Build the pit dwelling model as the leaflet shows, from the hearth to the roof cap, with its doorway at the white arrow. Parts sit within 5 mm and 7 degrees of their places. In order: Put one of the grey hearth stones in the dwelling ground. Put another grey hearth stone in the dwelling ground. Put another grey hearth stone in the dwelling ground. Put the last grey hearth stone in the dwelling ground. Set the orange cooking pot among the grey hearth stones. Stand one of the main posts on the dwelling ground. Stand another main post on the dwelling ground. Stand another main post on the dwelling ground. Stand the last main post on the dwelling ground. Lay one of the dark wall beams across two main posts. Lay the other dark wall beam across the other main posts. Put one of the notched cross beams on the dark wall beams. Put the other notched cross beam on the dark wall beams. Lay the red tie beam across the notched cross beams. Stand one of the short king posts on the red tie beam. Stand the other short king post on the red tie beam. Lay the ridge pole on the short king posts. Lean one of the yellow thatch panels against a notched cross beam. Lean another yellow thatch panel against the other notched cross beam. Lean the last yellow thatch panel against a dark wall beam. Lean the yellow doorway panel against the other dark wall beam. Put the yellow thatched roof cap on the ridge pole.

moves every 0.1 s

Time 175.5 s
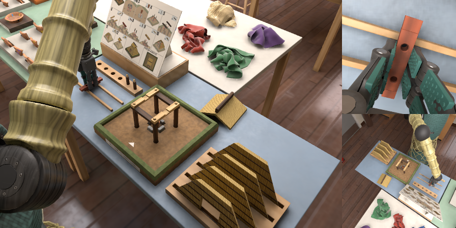C546 R406717511501600499573499431019e445567444

hold
hold
hold
hold
R503488497500496500500e510493495
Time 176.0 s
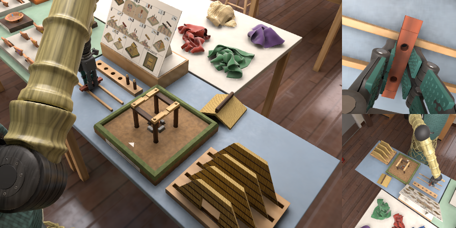C546 R407717511501600499573499432019e445567444

R508475494500491500500e519485489
R517468486500487500500
R526469477499483500500
R531472474499482500500
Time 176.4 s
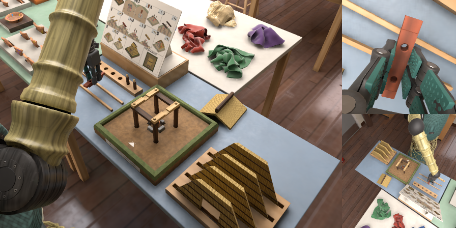C546 R413705506501600500584499446019e455558437

R533476472499482500500e543480473
R535479470499481500500
R536480470499481500500
R536480470499481500500
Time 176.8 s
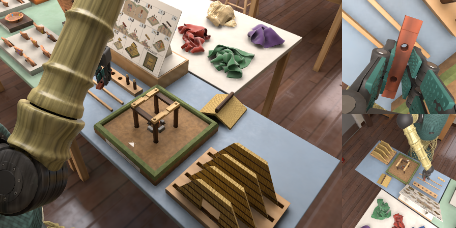C546 R430694492500600500597500475019e473550424

R536480470499481500500e544489465
R535481470500481500500e544492464
R535482471500482500500e542493463
R535481471499482500500e541495461
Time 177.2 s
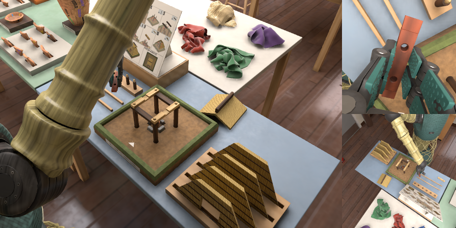C546 R445686479499600500600501503019e492545408

R536481470499481499500e541497458
R536481470499481499500e540499456
R536481470499482500500e538501454
R536481470499482500500e537503452
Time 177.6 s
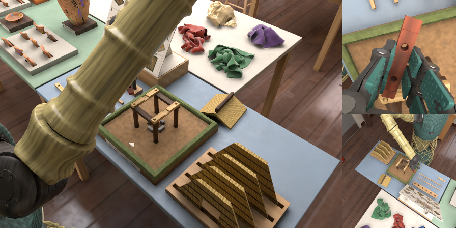C546 R459679467499600500596501528019e509545388

R536481470499481499500e536506450
R536483470499481499500e536510449
R537488469499481499500
R537498470499482499500
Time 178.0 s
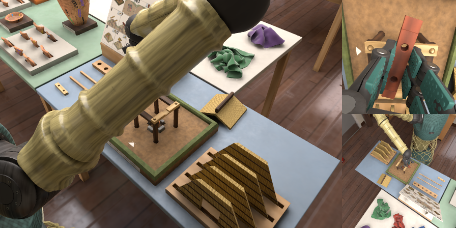C546 R477671452500600500582500557019e525549366

R534509472499482500500e529522461
R522518481499485500500e521521480
R511523491500489499500e511515498
R503516498500494499500
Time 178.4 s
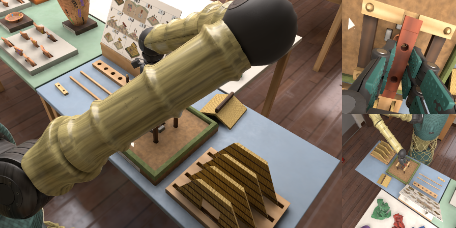C546 R485679445499600499569501572019e534557356

hold
hold
R500499499500500500500
R500501500499500499500
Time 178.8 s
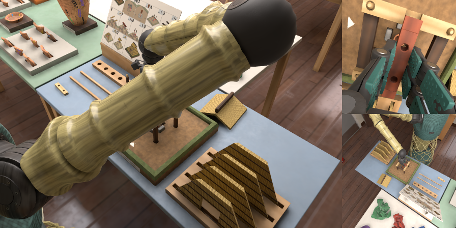C546 R485679445500600499569501573019e534558356

R499502501495500495500
R499502502492500491500
R499504502494500493500
R499505501
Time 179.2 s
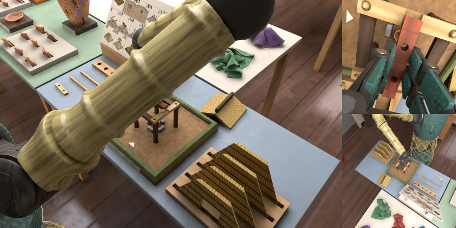C546 R485681446509599491569501573019e528553365

R500504499
R499502501
R498501502502500503500
R499502500505500505500
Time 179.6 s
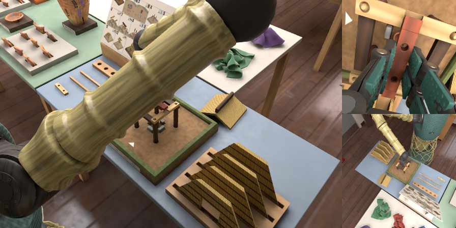C546 R484682446506600493569501573019e528554366

R501504498506500506500
R502504498504500505500e514514484
R500503499502500503500e509510490
R500502499e505505495
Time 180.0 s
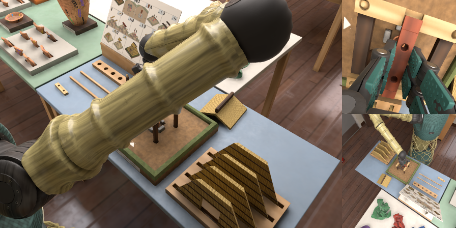C546 R485684446500600499569501573019e534559359

R500501499501500500500
hold
hold
hold
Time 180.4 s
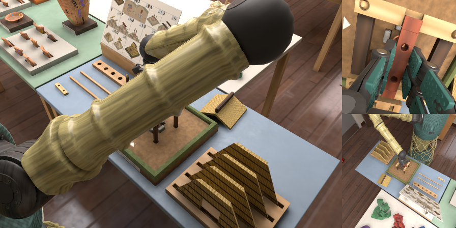C546 R485684445500600499569501573019e535559358

R499501500500500500515
R499501500500500500510
hold
hold
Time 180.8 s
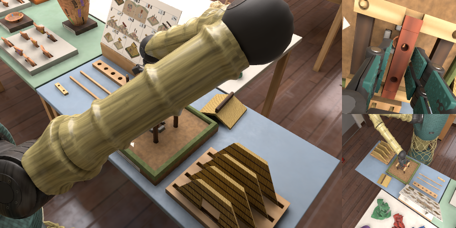C546 R485684445499600499569501573029e535559359

hold
hold
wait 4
R498484502
R495471508500501500503
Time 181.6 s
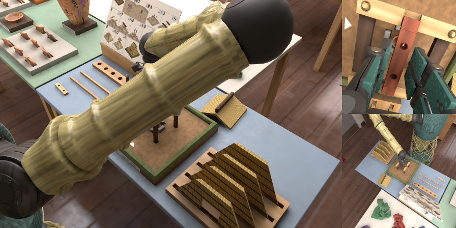C546 R485680446499600500569501573030e534558358

R488473523500503499500e487487514
R481486538499505499500e481489537
R478497547499505500500e476492548
R478503549500505500500e476496550
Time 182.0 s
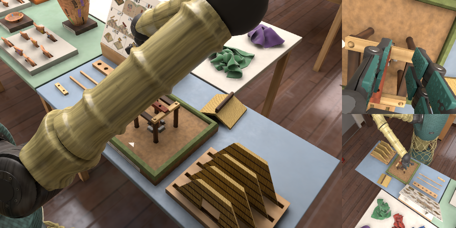C546 R477675463500600498574501568032e526553371

R478506547501505500500
R478507546501505500500
R478509548501505500500
R478511548501506500500e476510545
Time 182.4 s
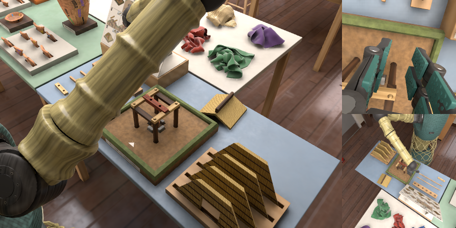C546 R468678483501600498579501562032e515554392

R479515546501506501500
R480519544501505501500
R482527539501505500500
R484533533501505500500
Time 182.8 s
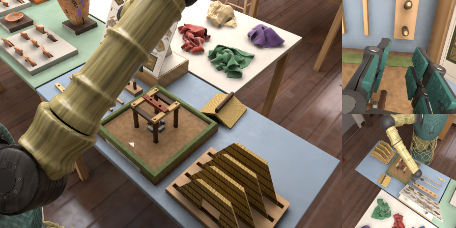C546 R460686500500600498583501556032e504560411

R490532521501504500500e487520527
R497526509501503500500e495515515
R500515502e499508506
hold
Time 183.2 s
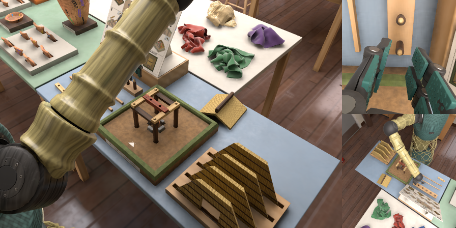C546 R458698505500600498585501552032e500567420

hold
hold
hold
hold
R500500500
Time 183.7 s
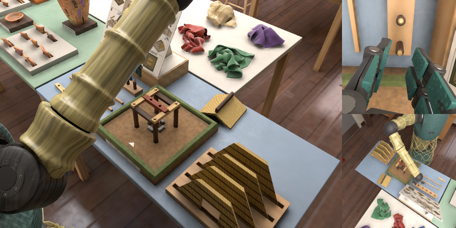C546 R458697505500600499585501552032e500567420

R501500500
hold
hold
hold
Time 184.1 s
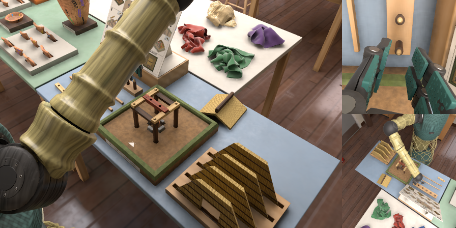C546 R458698505500600499585501552032e501567420

R499509500
R499519500501500499500
R499524500
R499522500
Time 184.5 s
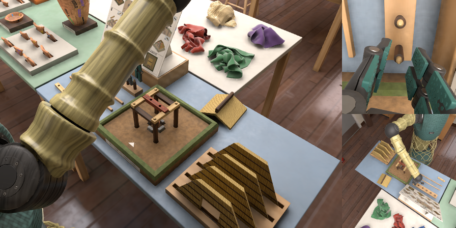C546 R458706506501600499585500552032e499570423

R499518500e501512507
R500514500
R500510500
R499506500
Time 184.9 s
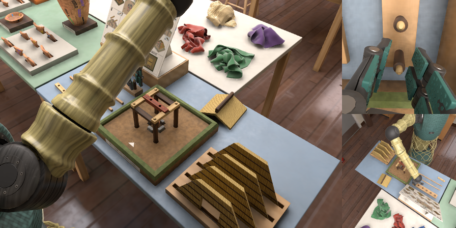C546 R458711506500600499585500552032e499574425

R499502500
hold
R500500500500500500467
hold
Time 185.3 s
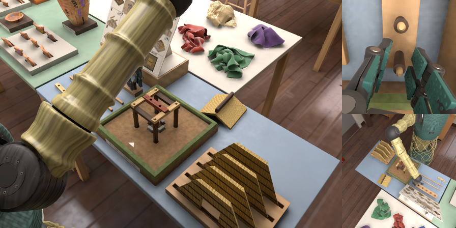C546 R458712506501600500585500552022e499574425

hold
hold
hold
hold
R500491500
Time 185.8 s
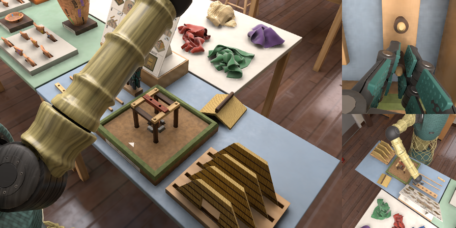C546 R458712506501600500585500552009e499574426

R500481499
R502470496
R504465490e510481480
R509460481
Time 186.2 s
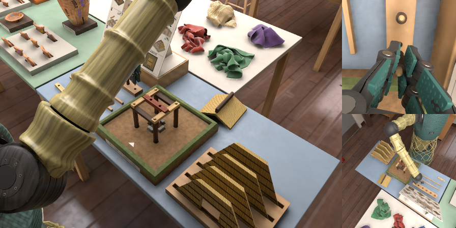C546 R459700504501600500585499552009e501567420

R513460473
R516464467
R518468463e523480458
R520472460
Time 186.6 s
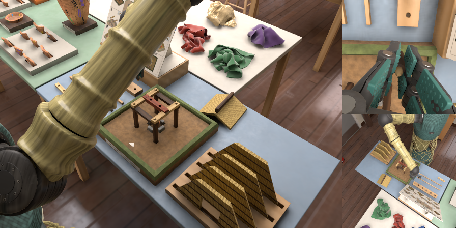C546 R465684490501600501585499552009e509556402

R521474459
R521475458
R520475457e523490450
R521476457
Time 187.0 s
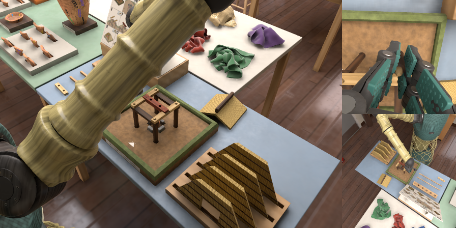C546 R474673472500600501585499552009e518550381

R522477457498500501500
R522479457
R521482457e519501446
R521492456e519507449
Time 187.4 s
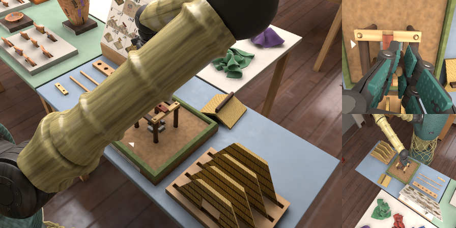C546 R483664453499600500585501552009e528549357

R521505458e518511457
R514516472e512511477
R506521487e506508496
R501516497
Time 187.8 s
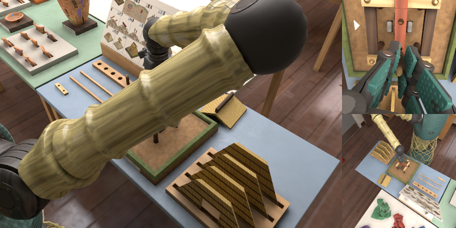C546 R489668441499600500585501552009e533554345

hold
hold
R500499499
R500500500
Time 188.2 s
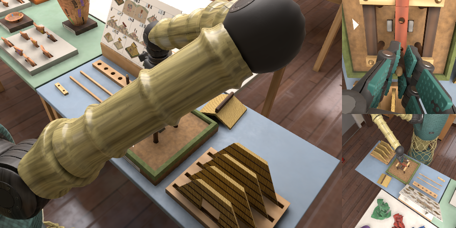C546 R490671441499600499585501552009e533554346

R500502500
R501504500
R500506500
R500506501
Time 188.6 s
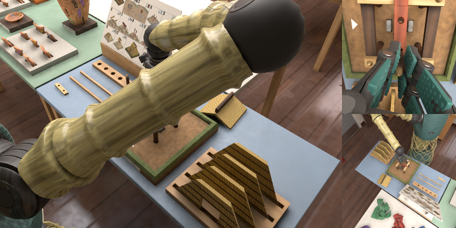C546 R490672441499600499585501552009e533554347

R499505500
R499505500
R499505500
R500506500
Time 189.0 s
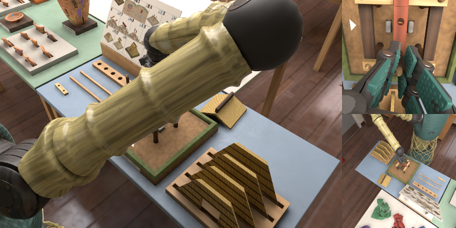C546 R490675441499600499585501552009e533554348

R500505500
hold
hold
R499501500500500500515
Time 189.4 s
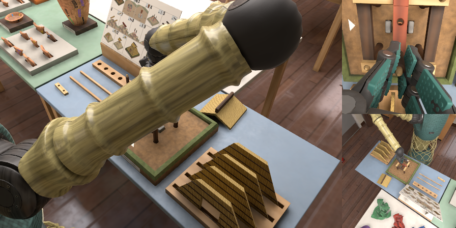C546 R490676441499600499585501552009e533555349

hold
hold
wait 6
R499499500
hold
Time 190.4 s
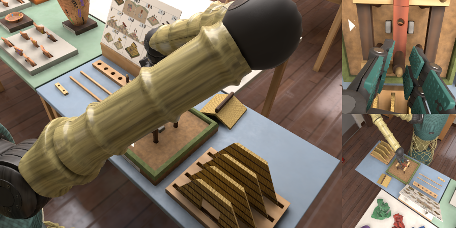C546 R490676441499600499585501552024e533555349

hold
R499497500
R499484500e501498491
R499471502e499494487
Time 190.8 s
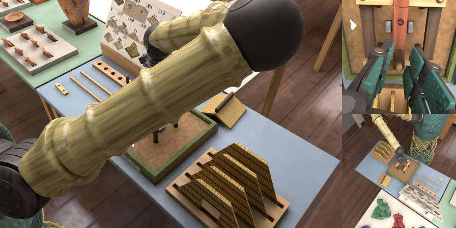C546 R490671441499600499585501552024e533554347

R493468511e493489499
R486474523500500500509e487486516
R479490536e482488537
R476506542e480492551
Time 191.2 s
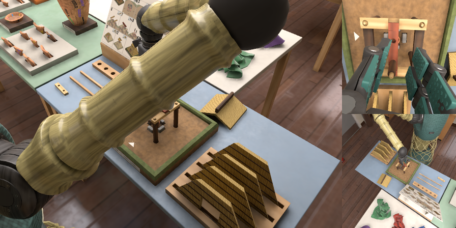C546 R485663450500600499585501552033e528549354

R475516543500500500500e480497557
R476520542e480501555
R475521542e479505553
R475521542e479508551
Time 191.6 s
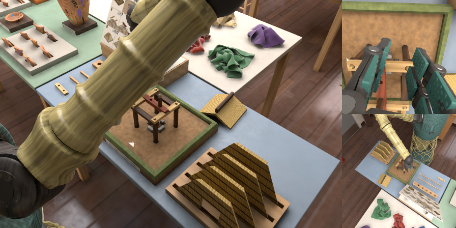C546 R474671469500600498585501552033e519549378

R476521542501500500500e479510549
R476522541e478512547
R476522541e477514545
R476522542e477517544
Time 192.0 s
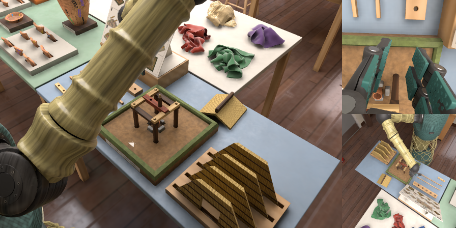C546 R463681489500600498585501552033e509554400

R476521541e477518542
R476522541e476520541
R477524541e475523539
R479525538e477524535
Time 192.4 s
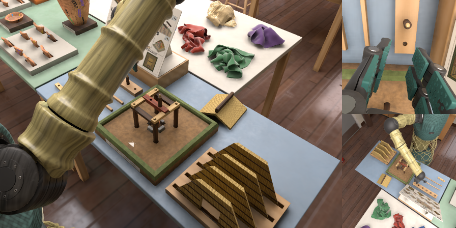C546 R452691507500600498585501552033e499563418

R483523529e482521528
R489519519e488516519
R495510509
R499503503
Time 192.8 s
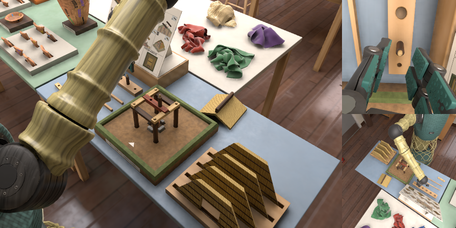C546 R448697514500600498585501552033e493570427

hold
R500500499
hold
hold
R500509500
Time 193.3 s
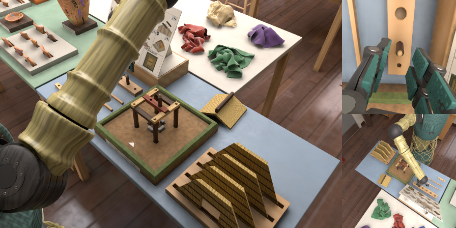C546 R448698514500600499585501552033e493570427

R500519500
R500525500
R500523500
R500518500e499510506
